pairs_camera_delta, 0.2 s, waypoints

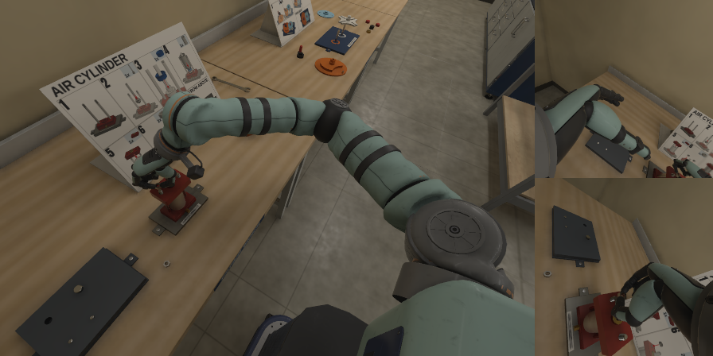R -238 21 527, -10 59 80, -98 8 -18, 3, tips 15 27 90, 15 48 91, 5 38 53. L -286 126 176, -11 -49 87, 96 -27 -3, 81, tips 13 10 103, 18 -89 104, 3 -89 105. Base. Camera 596, 10 -58 -81

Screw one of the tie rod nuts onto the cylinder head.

R: position x=+0 y=+2 z=+1 rotation rx=+0.0 ry=+0.0 rz=+0.1 grip=-3 thumb thumb_x=+0 thumb_y=+7 thumb_z=-3 index index_x=+1 index_y=-6 index_z=-3 middle middle_x=+0 middle_y=+0 middle_z=+0 | L: position x=+0 y=+0 z=+0 | base forward=+0 left=+0 turn_left=+0.0
